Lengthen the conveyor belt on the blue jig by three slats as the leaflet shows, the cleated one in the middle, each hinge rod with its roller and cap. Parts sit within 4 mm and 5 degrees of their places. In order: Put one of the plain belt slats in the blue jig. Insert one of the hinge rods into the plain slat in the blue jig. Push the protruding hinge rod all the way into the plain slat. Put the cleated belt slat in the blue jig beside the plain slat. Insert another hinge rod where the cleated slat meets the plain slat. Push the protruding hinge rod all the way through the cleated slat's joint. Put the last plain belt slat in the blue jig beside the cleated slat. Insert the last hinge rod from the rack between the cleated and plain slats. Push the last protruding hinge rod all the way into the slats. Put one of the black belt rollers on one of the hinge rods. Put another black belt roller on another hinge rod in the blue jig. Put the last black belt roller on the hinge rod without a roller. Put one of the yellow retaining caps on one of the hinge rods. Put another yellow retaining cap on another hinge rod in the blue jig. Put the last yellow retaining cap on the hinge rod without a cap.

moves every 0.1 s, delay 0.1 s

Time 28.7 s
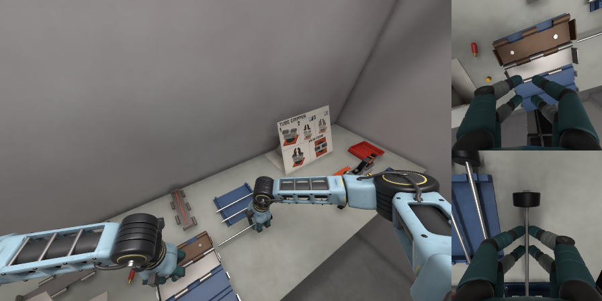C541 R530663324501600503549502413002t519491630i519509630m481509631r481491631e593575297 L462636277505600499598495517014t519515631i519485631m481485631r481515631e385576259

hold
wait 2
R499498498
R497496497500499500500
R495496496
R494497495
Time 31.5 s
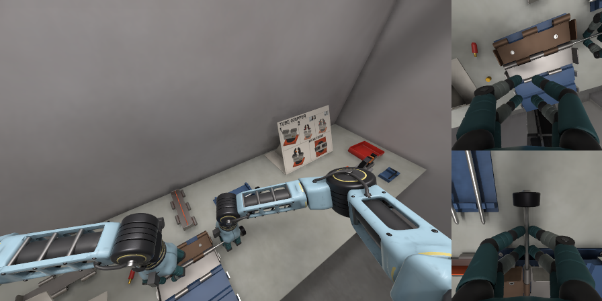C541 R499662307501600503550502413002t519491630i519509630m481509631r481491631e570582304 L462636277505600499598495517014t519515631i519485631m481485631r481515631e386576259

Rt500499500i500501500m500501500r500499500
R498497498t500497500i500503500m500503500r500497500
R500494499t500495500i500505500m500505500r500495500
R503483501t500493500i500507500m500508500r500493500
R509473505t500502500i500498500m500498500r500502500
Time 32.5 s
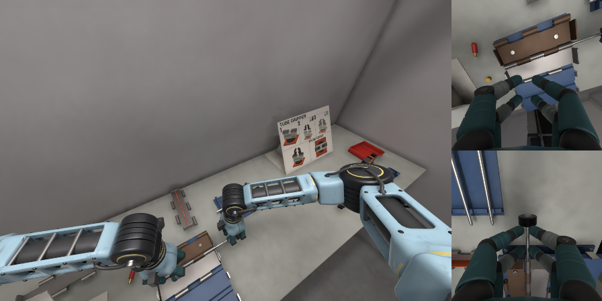C541 R510653313499600503549503413004t519489630i519510630m481509630r481491630e584575302 L462636277506600499598495517014t519515631i519485631m481485631r481515631e386576259

R533500517t500504499i500494498m500493498r500507498
R519500509t500498502i500505503m500504502r500496502
R509500504
Rt500498501i500504502
hold
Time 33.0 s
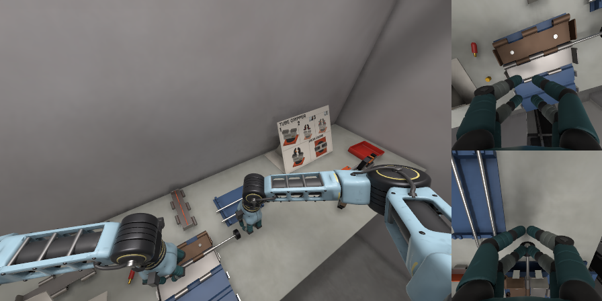C541 R520653319499600502549502413003t519490631i519509631m481509631r481491631e590574300 L462636277506600499598495517014t519515631i519485631m481485631r481515631e385576259

hold
hold
R501510498
R499520497
R491526492e485511504
R481524487
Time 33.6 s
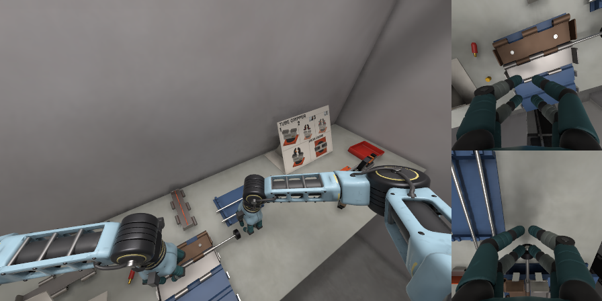C541 R520657319500600502549502413004t519490631i519510631m481510631r481490631e588576300 L462636277505600499598495517014t519515631i519485631m481485631r481515631e385576259

R470516482
R462509477
R459503476
R461501476
R466499478500500500500
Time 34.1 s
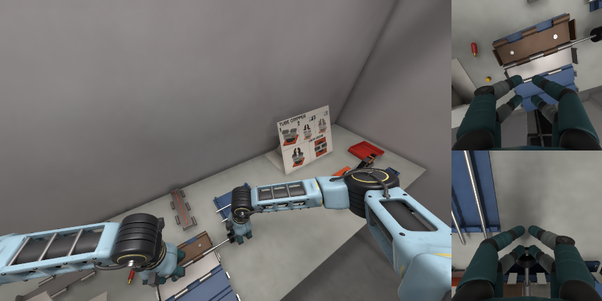C541 R508662312500600503549502413004t519490631i519510631m481510631r481489631e577580303 L462636277505600499598495517014t519515631i519485631m481485631r481515631e385576259

R472499481
R480499486
R487499491
R493499494r500501500
R496499496
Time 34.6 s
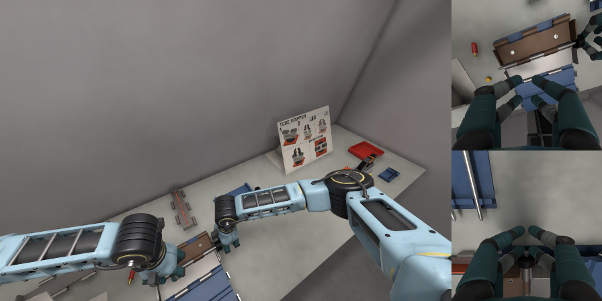C541 R499662307500600503549502413004t519490631i519510631m481510631r481489631e571582304 L462636277506600499598495517014t519515631i519485631m481485631r481515631e386576259

Rr500502499
hold
hold
R506489502r500502499 L498504512500498500500m500499500r500501500
R511480505 L495509526500496500500
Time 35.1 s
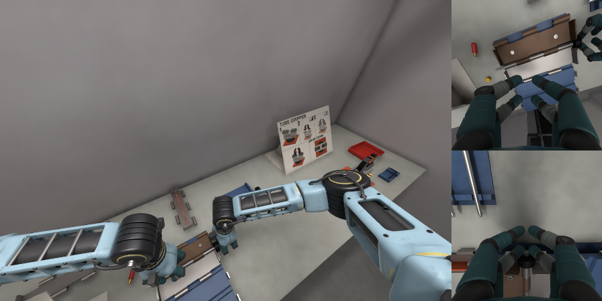C541 R498662306500600502549502413004t519490631i519510631m481510631r481489631e571582304 L462636277506600499598495517014t519515631i519485631m481485631r481515631e386576259

R512474506 L491517548500493501500
R509475504r500500501 L488523565500490501500
R505483502r500499501 L485529578500488501500
L483532585500487501500
R501496500 L483532587501487501500
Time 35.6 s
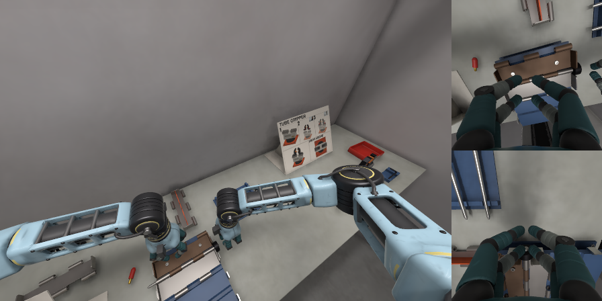C541 R501654308500600503549502413004t519490631i519510631m481510631r481490631e575578304 L458644298505600498596496528014t519515631i519485631m481484631r481516631e390578264

L484531586501488501500
L484529585502487501500
L485529583502488501500
L487530574502489501500
L489531561502491501500
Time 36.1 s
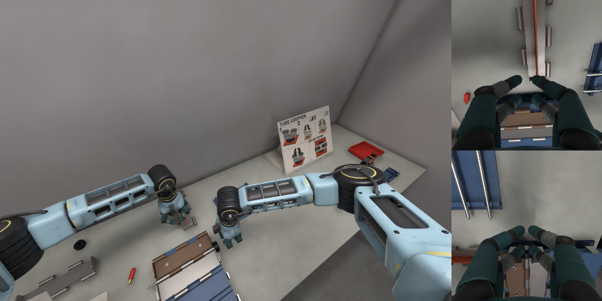C541 R502654308500600503549502413004t519490631i519510631m481510631r481490631e575578304 L452656331504600497590498543014t519515631i519485631m481484631r481516631e406582276

L492528540
L495523522503496501500
L498516508
L500510502
hold
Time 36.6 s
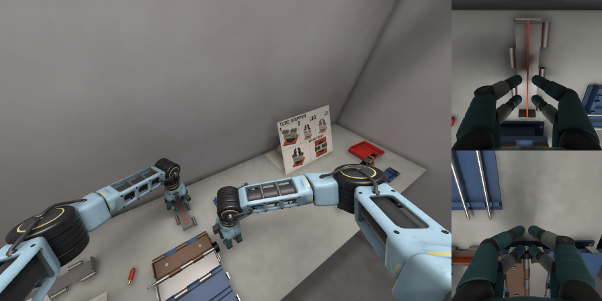C541 R502654308500600502549502413004t519490631i519510631m481510631r481490631e575578304 L449666344503600499587498549014t519515631i519485631m481484631r481516631e416585280

L500502500
hold
hold
hold
L501505499
L501511499500501500500
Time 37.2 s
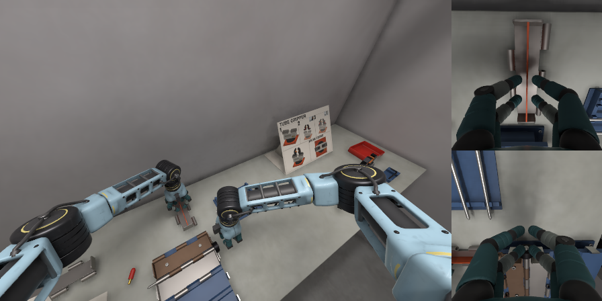C541 R502654308500600502549502413004t519490631i519510631m481510631r481490631e575578304 L449667344503600500587498550014t519515631i519485631m481484631r481516631e417585280

L501516499
L500517499
L501514499
L501510499t500495500i500505500m500505500r500495500
hold
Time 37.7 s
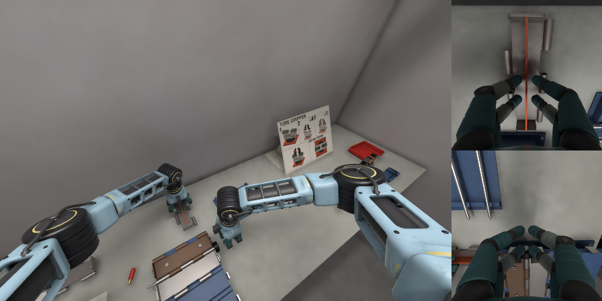C541 R502654308500600502549502413004t519490631i519510631m481510631r481490631e575578304 L449673345503600499587498549014t519515631i519485631m481484631r481516631e420587280

L500503498t500495500i500505500r500495500
Lt500495500i500505500m500505500r500495500
L500500499t500495500i500505500m500505500r500495500
Lt500495500i500501500m500505500r500495500
Lt500499500i500502500m500501500r500499500
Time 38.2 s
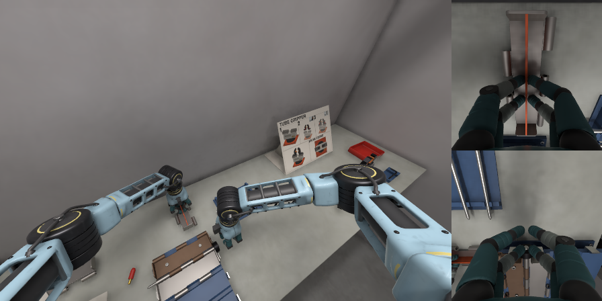C541 R502654308500600502549502413004t519490631i519510631m481510631r481490631e575578304 L450674345503600499587498549000t519508631i519491632m481491631r481508631e421588280

Lt500491496i500515493m500513494r500488494
Lt500484490i500527484m500525484r500476485
Lt500478486i500533476m500532477r500469478
Lt500479487i500532477m500531478r500471479
Lt500480488i500532478m500530479r500471480
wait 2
L501497498
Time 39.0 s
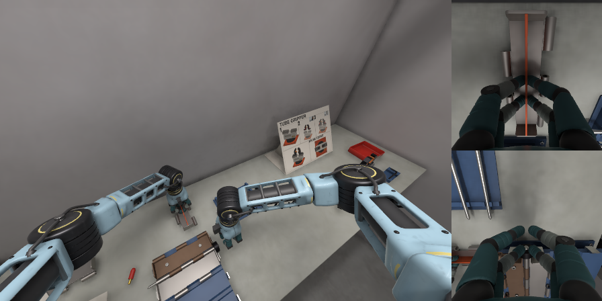C541 R502654308500600502549502413004t519490631i519510631m481510631r481490631e575578304 L450674345503600499587498549000t519506630i519493631m481493630r481506630e421588280

hold
hold
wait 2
R501490499 L501486498
R501481499 L501476498
R500476499 L501471498
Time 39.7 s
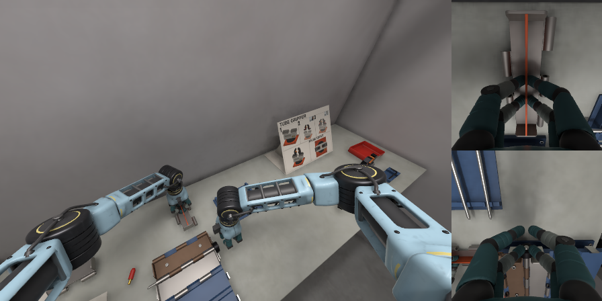C541 R502652308500600502549502413004t519490631i519510631m481510631r481490631e576577304 L450672344503600499587498549000t519506630i519493631m481493630r481506630e419587280

R500478499 L500473498
R499485499 L500480498
R500492499
hold
hold
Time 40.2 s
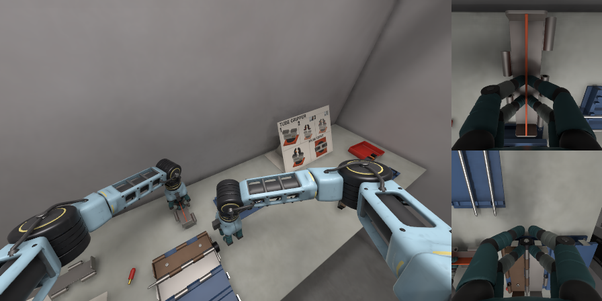C541 R502646308500600502549502413004t519490631i519510631m481510631r481490631e576575305 L450665344503600499587498549000t519506630i519493631m481493630r481506630e416584280

hold
L500496499
R501494498e498492501 L500492499e502493502
R501486499e498484501 L500484499e502485502
R501476499e499475501 L500474498e501477502
R501469498e499471501 L501467498e500471501
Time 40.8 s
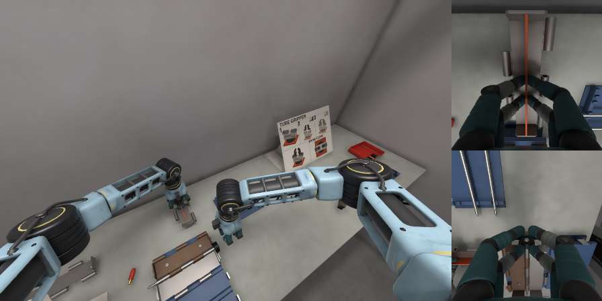C541 R502646308500600503549502413004t519490631i519510631m481510631r481490631e576573305 L450665344503600499587498549000t519506630i519493631m481493630r481506630e416583280

R500467498e499470501 L501464498e500470501
R500468498e499471501 L500466498e501471501
R500474499e498474500 L500472498e504473501
Re498481500 Le506481501
hold
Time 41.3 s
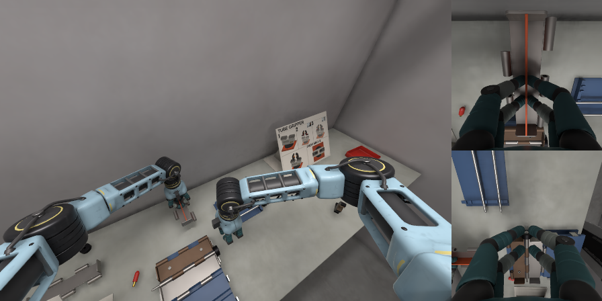C541 R502645308500600502549502413004t519490631i519510631m481510631r481490631e576573305 L450664344503600499587498549000t519506630i519493631m481493630r481506630e416583280

hold
hold
hold
R501498498 L505497486501493501500
L510497472501485500500
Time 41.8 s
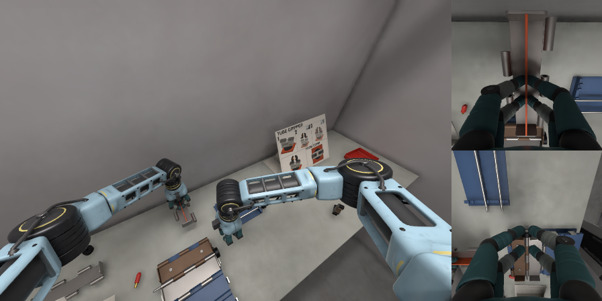C541 R502646308500600502549502413004t519490631i519510631m481510631r481490631e576574305 L450665344503600499587498550000t519506630i519493631m481493630r481506630e416584279

L518497450500473500500
L524496433500463500500
L528496420500456499500
L530496413500452499500
L532496411500450499500
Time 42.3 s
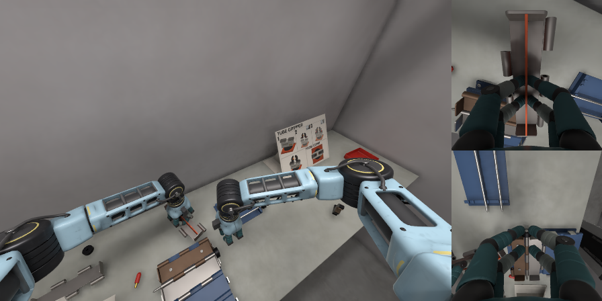C541 R502646308500600502549502413004t519490631i519510631m481510631r481490631e576574305 L459665322502600502556497583000t519506630i519493631m481493630r481506630e403587271

L534496411499450499500
L534496412499450499500
L534496412499450499500
L534496412499450499500
L533496415499452499500
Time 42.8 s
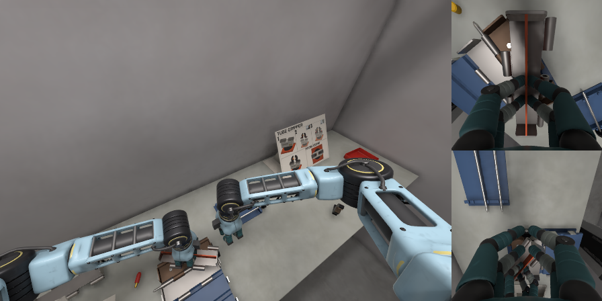C541 R502646308500600502549502413004t519490631i519510631m481510631r481490631e576574305 L471664290501600504494496600000t519506630i519493631m481493630r481506630e400596261

L529501425499457499500
L525507439499465499500
L517513460499477499500
L510515479
L504513492
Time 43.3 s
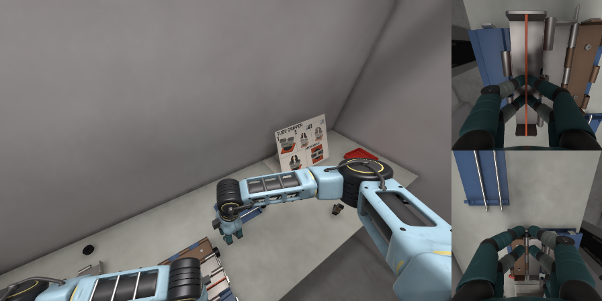C541 R502646308500600502549502413004t519490631i519510631m481510631r481490631e576574306 L480667269501600504452497588000t519505630i519493631m481493630r481506630e403606253

L501509498
hold
L500501499
hold
hold
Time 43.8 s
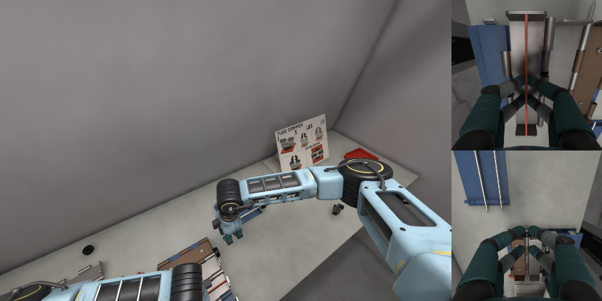C541 R502646308500600502549502413004t519490631i519510631m481510631r481490631e576574305 L480670269501600504451497587000t519505630i519493631m481493630r481506630e404606252

hold
hold
hold
L500499499
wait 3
L500499499
L500501500
L500503501501499500500
